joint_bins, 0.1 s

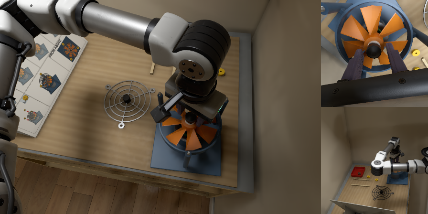R joints -12 93 85 129 85 92 99, 468 -296 163, 0 0 -100, 58 81 0, 44. Torso joints 670. Base. Camera 274 -255 605, 44 7 -90, 2 -100 -6

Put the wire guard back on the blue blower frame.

128 131 123 127 123 130 122 101 128 128 128 128
